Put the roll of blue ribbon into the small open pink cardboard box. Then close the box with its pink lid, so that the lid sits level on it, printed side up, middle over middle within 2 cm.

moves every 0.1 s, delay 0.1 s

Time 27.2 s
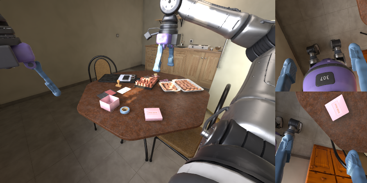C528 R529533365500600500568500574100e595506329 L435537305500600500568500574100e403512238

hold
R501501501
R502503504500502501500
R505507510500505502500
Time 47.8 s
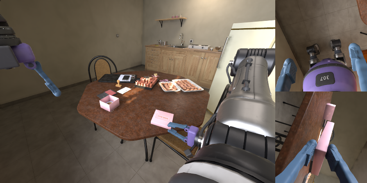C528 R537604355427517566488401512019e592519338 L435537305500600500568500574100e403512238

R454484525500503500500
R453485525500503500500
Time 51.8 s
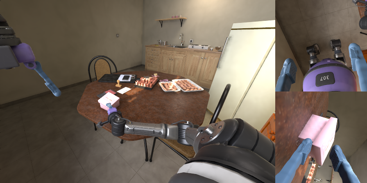C528 R454606392462517591493402516031e555602335 L435537305500600500568500574100e403512238

R500496502500512500500
R499497504500508500500
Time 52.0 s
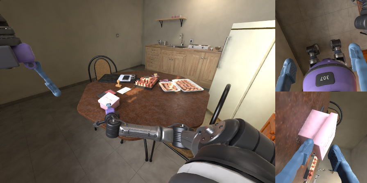C528 R454605393471517594495402516030e550604333 L435537305500600500568500574100e403512238

R499498509
R497498513
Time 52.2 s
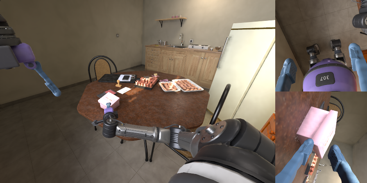C528 R454605394474517595495402517030e548604333 L435537305500600500568500574100e403512238

R497499514
R497500512500500500500
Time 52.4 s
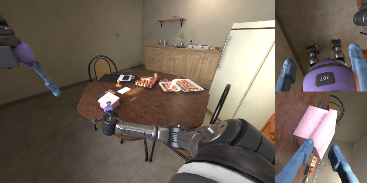C528 R453604397474517595495402517030e547603334 L435537305500600500568500574100e403512238

R498498509
R499496506
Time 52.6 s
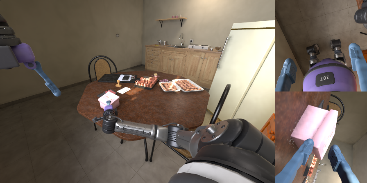C528 R453604400474517595495401517030e546603335 L435537305500600500568500574100e403512238

R499495504
R499495504
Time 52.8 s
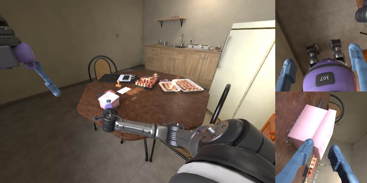C528 R452603400474517595495401517030e545602335 L435537305500600500568500574100e403512238

R499496504
R500496504
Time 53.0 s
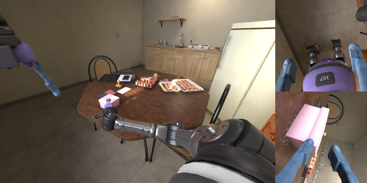C528 R452602401474517595495401517030e545602335 L435537305500600500568500574100e403512238

R500495503
R499495503
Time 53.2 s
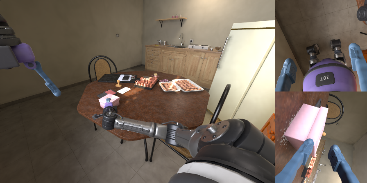C528 R452601402474517595495402517030e545601336 L435537305500600500568500574100e403512238

hold
hold
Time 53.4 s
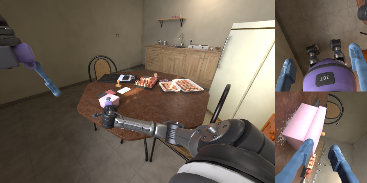C528 R452600403474517595495401517030e545601336 L435537305500600500568500574100e403512238

hold
R503497489
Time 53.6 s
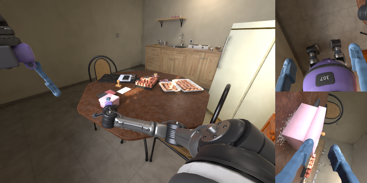C528 R452600403474517595495401517030e545601336 L435537305500600500568500574100e403512238

R505492479499499500517e508500500
R505482475496495499500e513494505
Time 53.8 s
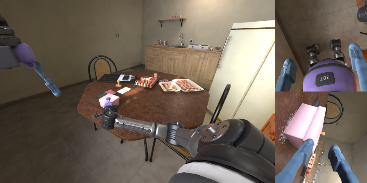C528 R453599398473518595495402517030e547601336 L435537305500600500568500574100e403512238

R504472476493491497533
R503467478491489496500
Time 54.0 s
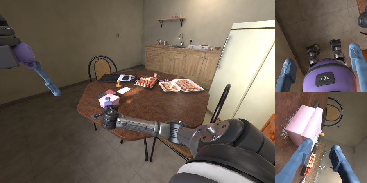C528 R454593393468523592492403522057e550599338 L435537305500600500568500574100e403512238

R502467479492489497513
R502474484494492498500
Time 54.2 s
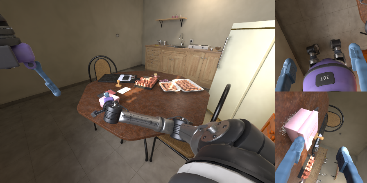C528 R455586388461530587488404527070e552596340 L435537305500600500568500574100e403512238

R502482489495494498500
R500491495
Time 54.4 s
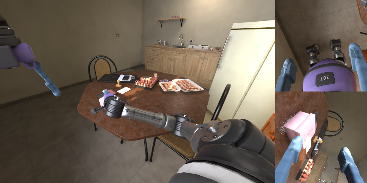C528 R455582385457534584485406530070e553593342 L435537305500600500568500574100e403512238

R500497499
hold
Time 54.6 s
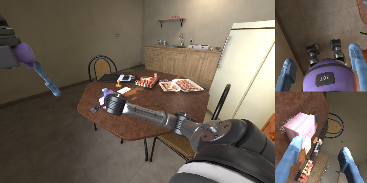C528 R455581385457534583484406530070e553593342 L435537305500600500568500574100e403512238

R500500500
hold
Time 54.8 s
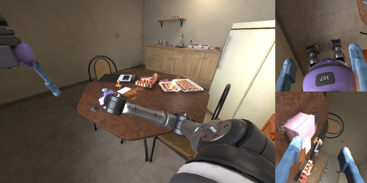C528 R455581385457534583484406530070e553593342 L435537305500600500568500574100e403512238

hold
hold
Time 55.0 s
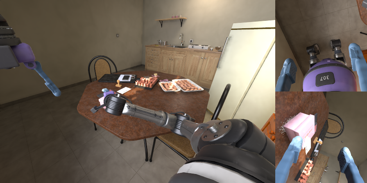C528 R455581385457534583484406530070e553593342 L435537305500600500568500574100e403512238

hold
hold
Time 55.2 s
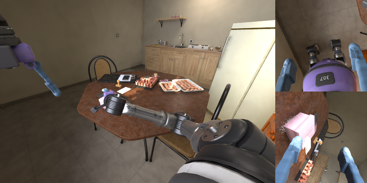C528 R455581385457534583484406530070e553593342 L435537305500600500568500574100e403512238

done
